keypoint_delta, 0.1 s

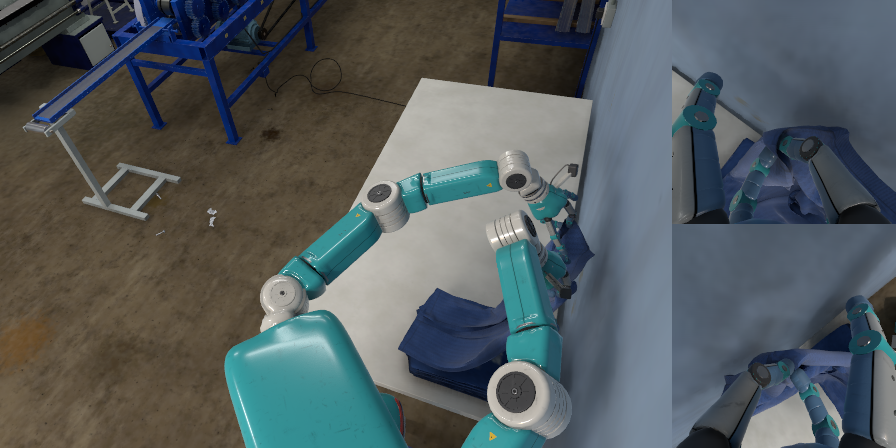R 356 878 573, 56 83 -7, -74 53 41, 1, tips 0 4 121, 76 0 122, 0 18 122, -75 0 122. L 444 914 783, 66 74 -12, 64 -65 -41, 0, tips 0 -2 121, 75 0 122, 0 -16 121, -75 0 122. Base. Camera 1425, -8 74 67, 99 11 0

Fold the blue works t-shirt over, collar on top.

R500499500496503502503498499t500506496i500500500m500491496r500500500 L501499502500500500500500500t500490493i500500500m500514492r500500500
